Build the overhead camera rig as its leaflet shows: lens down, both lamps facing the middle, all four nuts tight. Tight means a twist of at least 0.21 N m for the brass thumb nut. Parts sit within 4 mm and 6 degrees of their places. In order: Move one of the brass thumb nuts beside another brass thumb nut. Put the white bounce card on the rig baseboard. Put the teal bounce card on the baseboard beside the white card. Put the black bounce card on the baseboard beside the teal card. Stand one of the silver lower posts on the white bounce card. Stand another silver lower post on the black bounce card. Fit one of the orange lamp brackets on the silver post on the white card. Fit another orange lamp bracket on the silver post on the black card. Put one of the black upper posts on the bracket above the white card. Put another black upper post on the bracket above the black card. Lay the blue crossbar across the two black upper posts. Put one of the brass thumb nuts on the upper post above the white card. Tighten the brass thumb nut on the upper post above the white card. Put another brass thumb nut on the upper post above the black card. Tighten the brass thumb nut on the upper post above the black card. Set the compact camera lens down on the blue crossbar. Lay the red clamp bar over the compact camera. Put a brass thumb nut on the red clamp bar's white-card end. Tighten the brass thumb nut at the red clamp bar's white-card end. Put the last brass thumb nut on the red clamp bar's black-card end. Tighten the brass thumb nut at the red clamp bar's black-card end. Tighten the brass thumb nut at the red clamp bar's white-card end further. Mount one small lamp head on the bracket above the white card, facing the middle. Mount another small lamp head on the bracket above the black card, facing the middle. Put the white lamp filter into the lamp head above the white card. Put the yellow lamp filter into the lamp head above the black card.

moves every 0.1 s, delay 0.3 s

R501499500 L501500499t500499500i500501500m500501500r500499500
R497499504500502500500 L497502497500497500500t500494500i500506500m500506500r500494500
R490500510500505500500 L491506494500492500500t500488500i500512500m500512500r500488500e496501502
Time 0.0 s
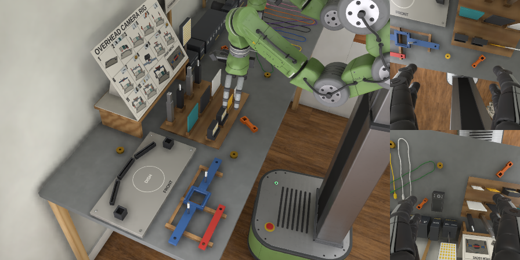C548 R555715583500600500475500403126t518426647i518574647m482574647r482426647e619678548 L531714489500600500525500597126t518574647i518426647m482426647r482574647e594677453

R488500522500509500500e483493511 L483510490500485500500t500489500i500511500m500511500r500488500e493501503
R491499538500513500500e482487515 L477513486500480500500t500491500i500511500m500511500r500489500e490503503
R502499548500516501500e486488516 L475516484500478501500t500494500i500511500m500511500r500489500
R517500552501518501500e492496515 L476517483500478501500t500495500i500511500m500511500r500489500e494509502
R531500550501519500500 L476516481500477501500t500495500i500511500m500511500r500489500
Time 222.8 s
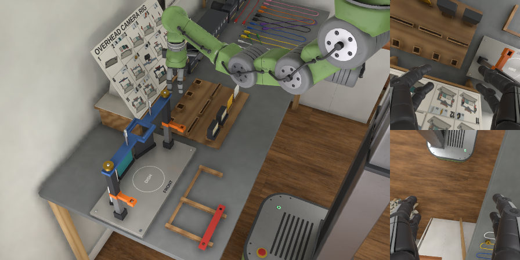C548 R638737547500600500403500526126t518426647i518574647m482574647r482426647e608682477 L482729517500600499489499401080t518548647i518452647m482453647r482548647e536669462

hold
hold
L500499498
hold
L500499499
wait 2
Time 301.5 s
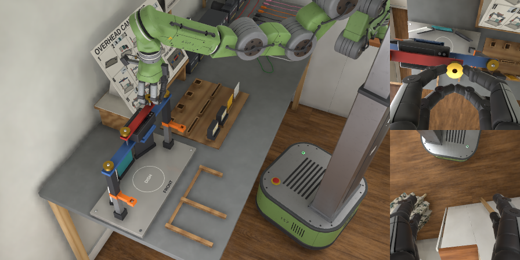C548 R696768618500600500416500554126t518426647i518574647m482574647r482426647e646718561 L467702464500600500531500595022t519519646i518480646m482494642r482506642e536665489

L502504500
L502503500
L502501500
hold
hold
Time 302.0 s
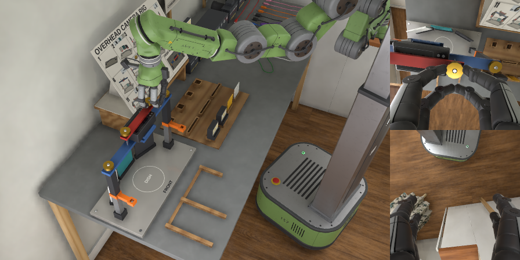C548 R696768618500600500416500554126t518426647i518574647m482574647r482426647e646718561 L467704464500600500531500595022t519518646i518480646m482494642r482506642e536667489

L501499498500514500500
L500498496500529500500
L498499495500544500500
Re500501500 L496499494500554500500e498483497
L495499495500560500500
L494499497500561500500
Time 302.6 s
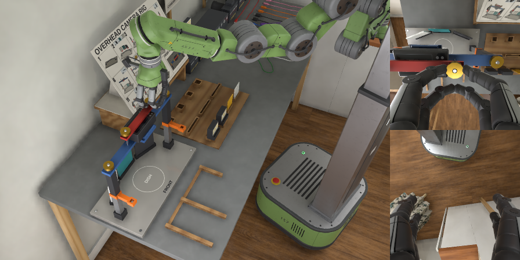C548 R696768618500600500416500554126t518426647i518574647m482574647r482426647e646718561 L467704463500600500549500587022t519518646i518480646m482494642r482506642e536667489

L493499499500561500500
L492499501500561500500e493493499
L493499503500561501500e493497500
L494499504500561501500e494498501
L495499506500561501500e495499502
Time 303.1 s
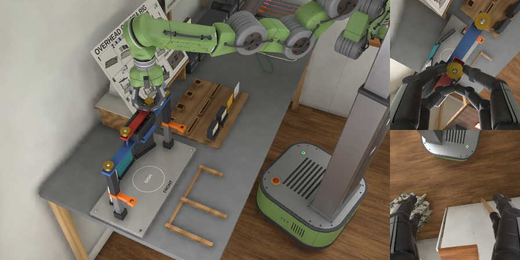C548 R696768618500600500416500554126t518426647i518574647m482574647r482426647e646719561 L463704461501600500600499501022t519518646i518480646m482494642r482506642e534658488

L496499507500562500500e495501503
L498499508500561500500e497499504
L500499509500561500500e500499505
L502499509500561501500e501502505
L504499509500561501500e502505505
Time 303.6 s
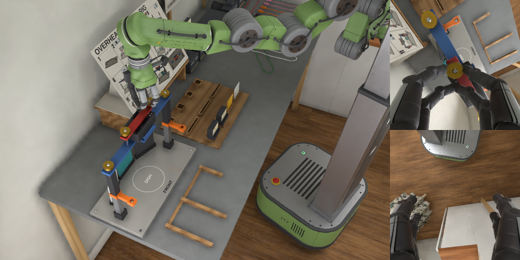C548 R696768618500600500416500555126t518426647i518574647m482574647r482426647e646719561 L460704463500600500546500411022t519518646i518480646m482494642r482506642e531657488

L506499508500561500500e504503505
L507499507500561500500e504502504
L508499506500561500500e505503503
L509499504500562500500e506505503
L510499502500562500500e507505502
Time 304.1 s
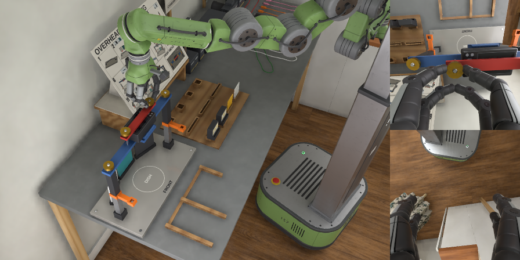C548 R696768618500600500416500554126t518426647i518574647m482574647r482426647e646719561 L460704468500600500433500426022t519518646i518480646m482494642r482506642e532658491

L511499501500561500500e507503501
L511499499500561500500e507502500
L510499497500561500500e506502499
L509499495500561500500e504503498
L508499494500559500500t500489496i501517494m500504498r500495498e504501497
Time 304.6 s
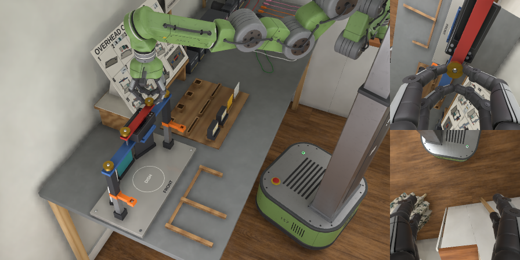C548 R696768618500600500416500554126t518426647i518574647m482574647r482426647e646718561 L464704469500600500404500527022t519518646i518480646m482494642r482506642e536660493

L506499494500551500500t500496499i500506498m500502499r500498499e502500497
L504499496500539500500t500501500i500499500m500499500r500501500e501498497
L502499498500521500500t500501500i500499500m500499500
L502499500500507500500t500502500i500499500m500498500r500502500
Lt500502500i500498500m500498500r500502500
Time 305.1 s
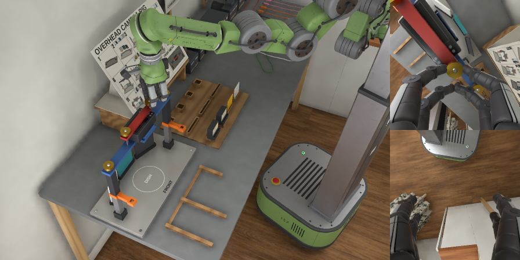C548 R696768618500600500416500555126t518426647i518574647m482574647r482426647e646718561 L467704467500600500464500593023t519519646i518480647m482493642r482506642e538661492

L501499500500498500500t500506500i500495500m500491502r500509502
L501498502500487500500t500509500i500490499m500483503r500517503
L500497504500473500500i500493500m500483504r500517504
L498497506500457500500i500497500m500487503r500513503
L496497506500445500500r500507501
